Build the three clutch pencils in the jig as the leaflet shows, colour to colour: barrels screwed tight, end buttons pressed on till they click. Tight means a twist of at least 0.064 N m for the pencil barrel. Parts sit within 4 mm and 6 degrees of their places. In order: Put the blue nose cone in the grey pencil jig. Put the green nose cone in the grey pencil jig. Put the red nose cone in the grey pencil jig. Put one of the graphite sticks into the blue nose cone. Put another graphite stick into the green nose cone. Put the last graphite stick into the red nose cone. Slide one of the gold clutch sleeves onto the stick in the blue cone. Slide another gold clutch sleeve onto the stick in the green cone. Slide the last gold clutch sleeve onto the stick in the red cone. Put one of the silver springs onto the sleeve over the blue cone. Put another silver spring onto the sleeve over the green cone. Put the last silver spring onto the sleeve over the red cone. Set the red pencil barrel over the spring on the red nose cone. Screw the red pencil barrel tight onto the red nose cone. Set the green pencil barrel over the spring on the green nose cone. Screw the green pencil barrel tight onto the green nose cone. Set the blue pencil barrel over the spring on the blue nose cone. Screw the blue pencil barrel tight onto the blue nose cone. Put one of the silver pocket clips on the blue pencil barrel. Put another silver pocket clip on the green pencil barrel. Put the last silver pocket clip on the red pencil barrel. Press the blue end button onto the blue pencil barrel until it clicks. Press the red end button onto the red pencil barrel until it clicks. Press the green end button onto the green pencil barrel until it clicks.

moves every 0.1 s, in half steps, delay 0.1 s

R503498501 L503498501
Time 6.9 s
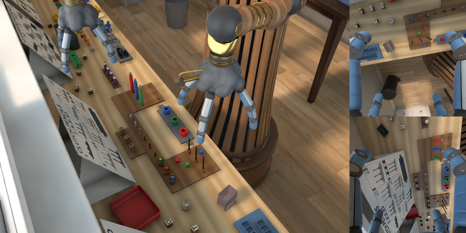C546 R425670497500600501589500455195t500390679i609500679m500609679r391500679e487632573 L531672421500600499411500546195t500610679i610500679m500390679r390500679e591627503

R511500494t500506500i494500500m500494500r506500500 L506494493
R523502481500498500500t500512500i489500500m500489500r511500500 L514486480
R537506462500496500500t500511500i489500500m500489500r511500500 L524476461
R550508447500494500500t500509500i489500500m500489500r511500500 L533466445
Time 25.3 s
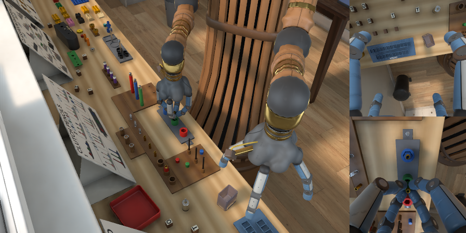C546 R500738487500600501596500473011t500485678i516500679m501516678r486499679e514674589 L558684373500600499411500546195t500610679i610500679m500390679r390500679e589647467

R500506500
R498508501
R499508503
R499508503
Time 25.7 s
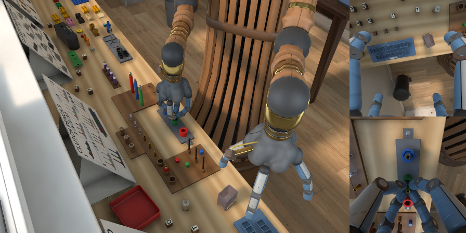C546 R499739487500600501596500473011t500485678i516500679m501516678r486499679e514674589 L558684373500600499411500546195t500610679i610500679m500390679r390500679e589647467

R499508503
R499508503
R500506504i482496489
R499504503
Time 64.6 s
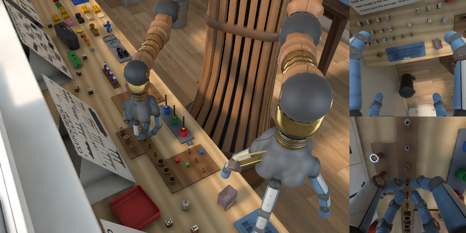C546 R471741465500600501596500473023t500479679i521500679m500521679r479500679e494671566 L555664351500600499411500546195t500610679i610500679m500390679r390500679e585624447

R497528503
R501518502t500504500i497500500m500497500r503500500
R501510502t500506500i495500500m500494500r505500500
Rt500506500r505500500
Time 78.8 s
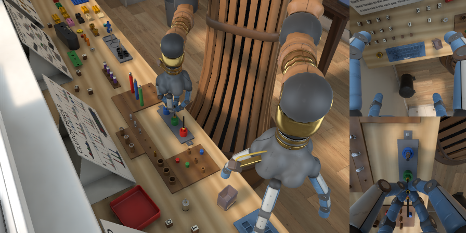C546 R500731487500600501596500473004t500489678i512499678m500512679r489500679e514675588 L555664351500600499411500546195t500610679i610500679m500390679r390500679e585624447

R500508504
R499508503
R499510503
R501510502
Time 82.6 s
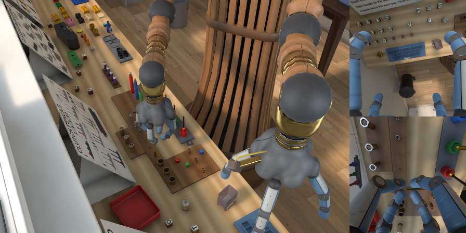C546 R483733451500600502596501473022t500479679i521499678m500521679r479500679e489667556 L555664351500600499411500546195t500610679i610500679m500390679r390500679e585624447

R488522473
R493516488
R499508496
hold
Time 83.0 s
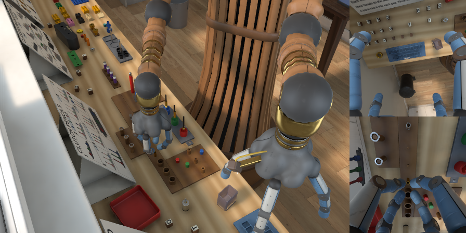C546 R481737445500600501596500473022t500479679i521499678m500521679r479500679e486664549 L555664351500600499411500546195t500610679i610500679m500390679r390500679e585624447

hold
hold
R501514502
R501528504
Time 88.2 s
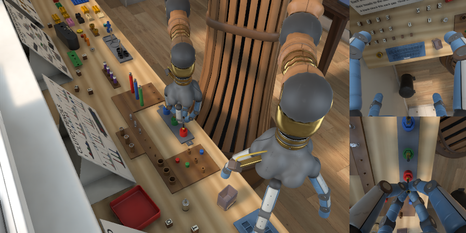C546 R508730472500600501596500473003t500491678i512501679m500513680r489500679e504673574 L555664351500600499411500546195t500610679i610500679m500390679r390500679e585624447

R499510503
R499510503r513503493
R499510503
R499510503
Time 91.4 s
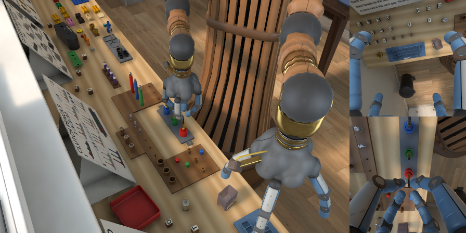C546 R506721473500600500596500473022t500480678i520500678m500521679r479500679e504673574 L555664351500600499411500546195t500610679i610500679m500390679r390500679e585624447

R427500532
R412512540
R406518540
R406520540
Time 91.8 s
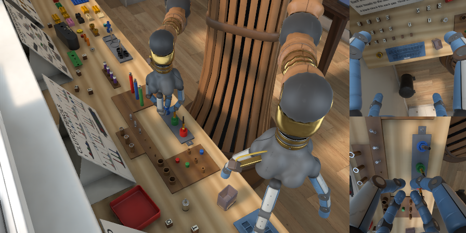C546 R487723480501600501596500473022t500480678i520500678m500521679r479500679e506674580 L555664351500600499411500546195t500610679i610500679m500390679r390500679e585624447

R406524540
R406528540
R412528538
R421530534
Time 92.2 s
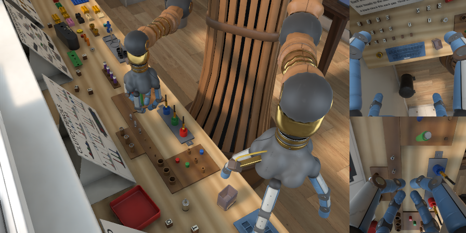C546 R468728488501600501596500473022t500479678i520500678m500521679r479500679e506674582 L555664351500600499411500546195t500610679i610500679m500390679r390500679e585624447

R438530528
R453528522
R469522514
R482516509
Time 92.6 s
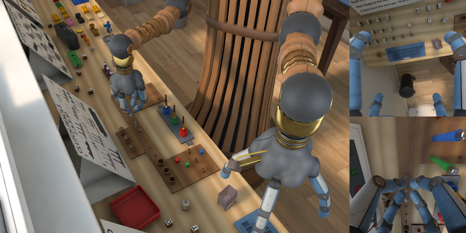C546 R456735493501600501596500473022t500479678i520500678m500521679r479500679e505674583 L555664351500600499411500546195t500610679i610500679m500390679r390500679e585624447

R493508505
R499502503
hold
hold
hold
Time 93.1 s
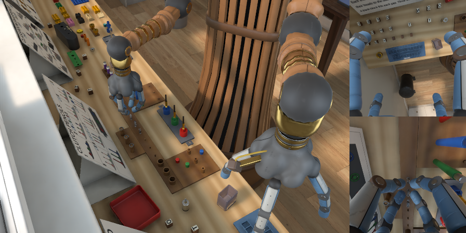C546 R454737494500600501596500473022t500479678i520500678m500521679r479500679e505674583 L555664351500600499411500546195t500610679i610500679m500390679r390500679e585624447

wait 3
R500512500
R500528500
R501536502
R501538502
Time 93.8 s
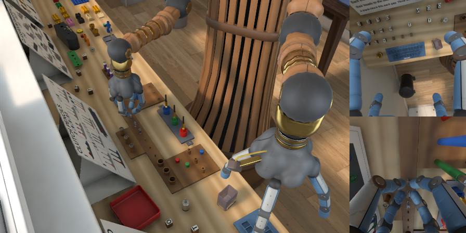C546 R454740493500600501596500473022t500479678i520500678m500521679r479500679e505674583 L555664351500600499411500546195t500610679i610500679m500390679r390500679e585624447

R501530504
R501520504t500502500i498500500m500498500r502500500
R501510502t500504500i496500500m500495500r505500500
R503504501
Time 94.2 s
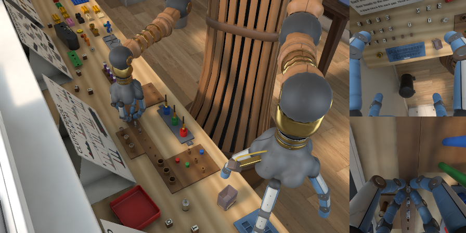C546 R454747494500600501596500473022t500480678i520500678m500521679r480500679e505674583 L555664351500600499411500546195t500610679i610500679m500390679r390500679e585624447

Rt500504500i496500500m500495500r505500500
Rt500504500i496500500m500495500r505500500
Rt500504500i496500500m500495500r505500500
R499496503t500504500i495500500m500495500r505500500
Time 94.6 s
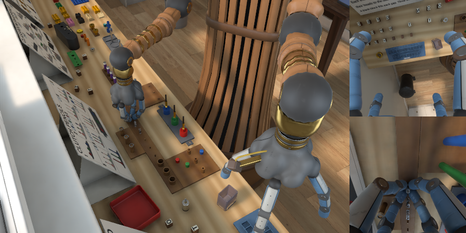C546 R454747493500600501596500473011t500485679i516500679m500516679r485500679e506674584 L555664351500600499411500546195t500610679i610500679m500390679r390500679e585624447

R499480503t500504500i495500500m500494500r506500500
R501462502t500501500i498500499m500498499r503500499
R510438503t500504497i493500495m500492495r508500495
R519422506t500508495i487500492m500487491r513500491
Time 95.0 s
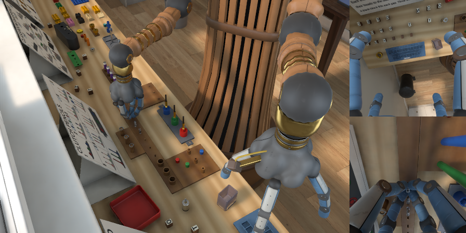C546 R454743493500600501596500473006t500487680i513500680m500513681r488500681e506674584 L555664351500600499411500546195t500610679i610500679m500390679r390500679e585624447

R541420512t500510494i485500491m499485490r515500490
R563426519r514501491
R579438522m499487492
R588450524e536500521
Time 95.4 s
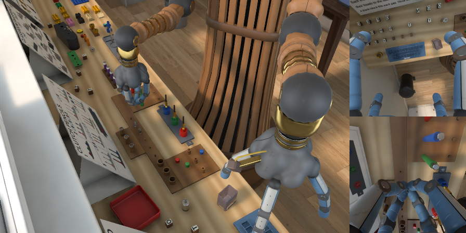C546 R465724496499600500596501473004t500488678i513500679m501511678r490499678e512675588 L555664351500600499411500546195t500610679i610500679m500390679r390500679e585624447

R588464524e538498522
R582478525
R572492520
R559504516
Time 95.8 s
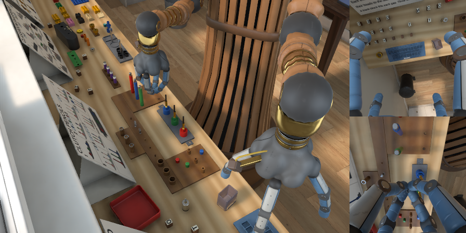C546 R481718501499600500596501473004t500488678i513500679m501511678r490499678e519674594 L555664351500600499411500546195t500610679i610500679m500390679r390500679e585623447

R538512509
R519516504
R505510502
R501502504
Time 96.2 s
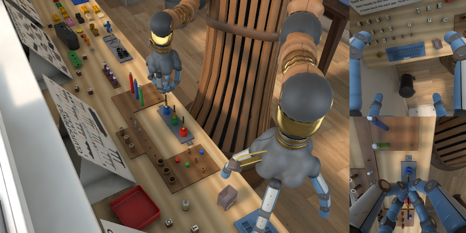C546 R491720502500600501596501473004t500488678i513500679m501511678r490499678e523673597 L555664351500600499411500546195t500610679i610500679m500390679r390500679e585623447

Rt500509494i485499491r513501492
hold
R499500503
hold
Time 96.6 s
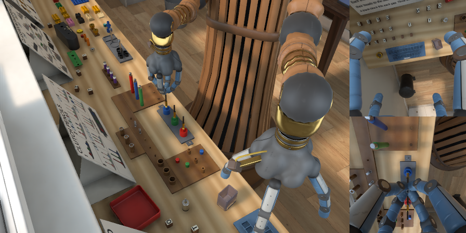C546 R491720503500600501596500473004t500488678i512500678m500511678r490499678e523673598 L555664351500600499411500546195t500610679i610500679m500390679r390500679e585623447

hold
R499500503
hold
R499500503
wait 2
R501502502
R500506500
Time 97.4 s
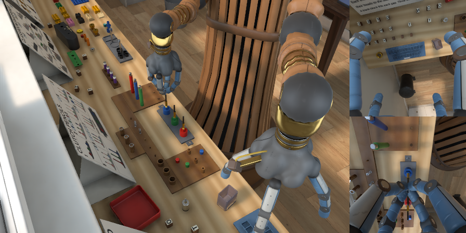C546 R490721503500600501596500473004t500488678i512500678m500511678r489499678e523673598 L555664351500600499411500546195t500610679i610500679m500390679r390500679e585623447

R500508500
R500508500
R501508502
R499508503
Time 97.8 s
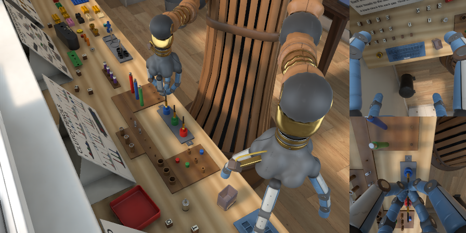C546 R491722502500600501596500473004t500488678i512500678m500511678r489499678e523673598 L555664351500600499411500546195t500610679i610500679m500390679r390500679e585623447

R499510503i485498491m500488493r513502492
R501510502
R501510502
R499510503
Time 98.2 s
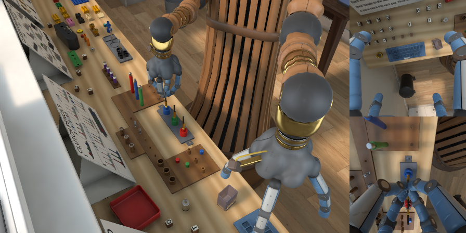C546 R491725502500600501596500473004t500488678i512500678m501511678r489500678e524673598 L555664351500600499411500546195t500610679i610500679m500390679r390500679e585623447

R499510503
R501510502
R501510502
R499510503
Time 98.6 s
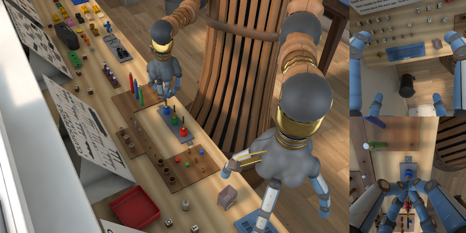C546 R491728502500600501596500473004t500488678i512500678m501511678r489500678e524673599 L555664351500600499411500546195t500610679i610500679m500390679r390500679e585623447

R499510503
R501510502
R501508502
R501506502
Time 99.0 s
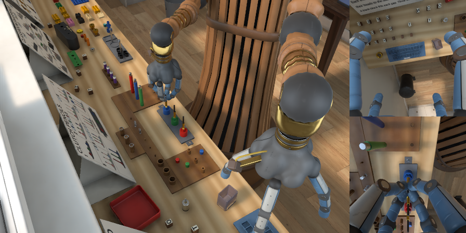C546 R491730502500600501596500473004t500488678i512500678m501511678r489500678e524673599 L555664351500600499411500546195t500610679i610500679m500390679r390500679e585623447

R499504503
R499504503
R499504503
R501504502
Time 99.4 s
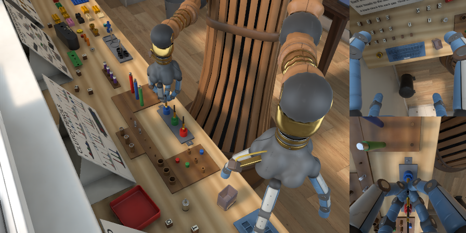C546 R491731502500600501596500473004t500488678i512500678m501511678r489500678e524673599 L555664351500600499411500546195t500610679i610500679m500390679r390500679e585623447

hold
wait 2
R499504503t500504498i492499496m499494497r506500497
R499506503t500500501i499500500m500499500r501500500
Rt500499500i501500500m500501500r499500500
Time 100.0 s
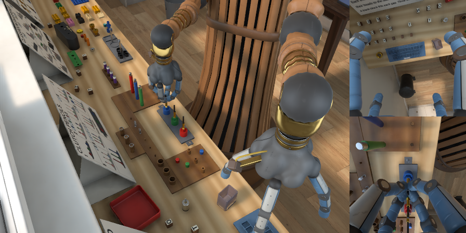C546 R491731502500600501596500473004t500488678i512500678m501511678r489500678e524673599 L555664351500600499411500546195t500610679i610500679m500390679r390500679e585623447

R499504503t500499500i502500500m500502500r499500500
Rt500498499i502500499m500502499r498500499
R499496503t500497499i503500499m500503499r497500499
R501482502t500493500i506500500m500507500r491500500
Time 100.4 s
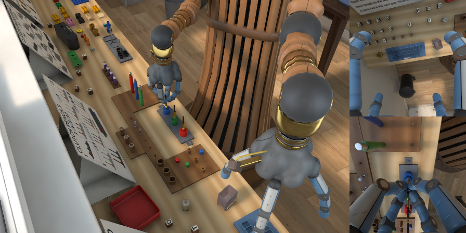C546 R491732502500600501596500473008t500486678i515500679m501513678r487500679e524673599 L555664351500600499411500546195t500610679i610500679m500390679r390500679e585623447

R501466502t500495501r492500501
R501458502
R496458501m499502501
R486468497t500499500
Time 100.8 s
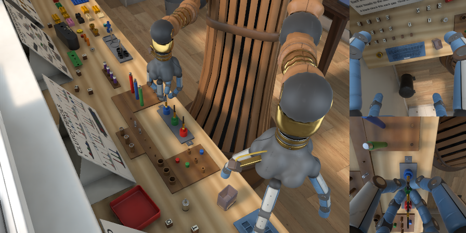C546 R491726502500600501596500473020t500480679i520500678m501520678r480500679e524673599 L555664351500600499411500546195t500610679i610500679m500390679r390500679e585623447

R474484486
R454504475
R438518466
R427528459
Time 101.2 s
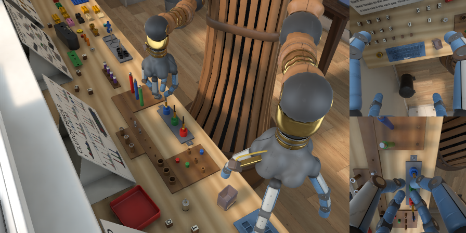C546 R485722499500600501596501473022t500479679i521500679m500520679r479500679e519674594 L555664351500600499411500546195t500610679i610500679m500390679r390500679e585623447

R424534456
R429536460
R438534466
R450530474
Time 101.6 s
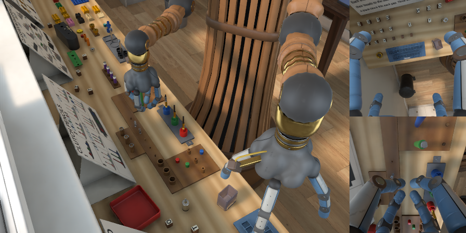C546 R469730489500600502596500473022t500479679i521500679m500520679r479500679e507674583 L555664351500600499411500546195t500610679i610500679m500390679r390500679e585624447

R463526482
R477522490
R487516494
R496508500
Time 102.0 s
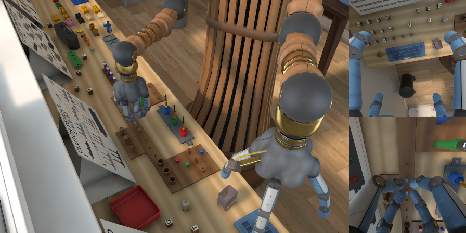C546 R460736484500600502596500473022t500479679i521500679m500520679r479500679e501674578 L555664351500600499411500546195t500610679i610500679m500390679r390500679e585624447

hold
R501500502
hold
R501500502
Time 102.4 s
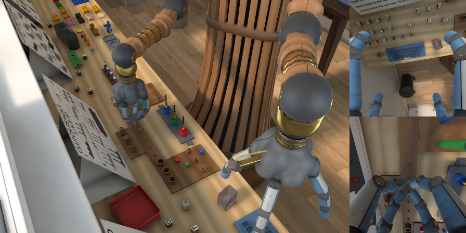C546 R459737484500600501596500473022t500479679i521500679m500520679r479500679e501674578 L555664351500600499411500546195t500610679i610500679m500390679r390500679e585624447

R501510502
R503524501
R503534501
R501536502
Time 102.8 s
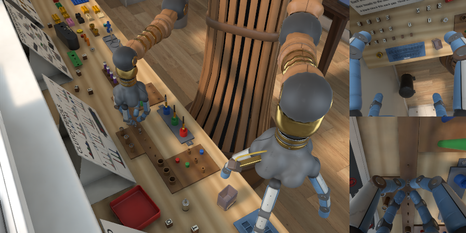C546 R460741484500600501596500473022t500479679i521500679m500520679r479500679e501674578 L555664351500600499411500546195t500610679i610500679m500390679r390500679e585624447

R501530502
R501520502t500503500i498500500m500497500r503500500
R501510502t500505500i496500500m500495500r505500500
Ri496500500m500494500r505500500
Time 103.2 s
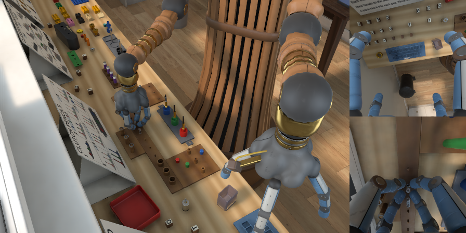C546 R460747484500600501596500473019t500480679i520500679m500519679r480500679e501674578 L555664351500600499411500546195t500610679i610500679m500390679r390500679e585624447

R501500502t500505500i495500500m500494500r506500500
Rt500505500i495500500m500494499r506500499
Rt500505500i495500500m500494499r506500499
R501496502t500505500i495500500m500494500r506500500
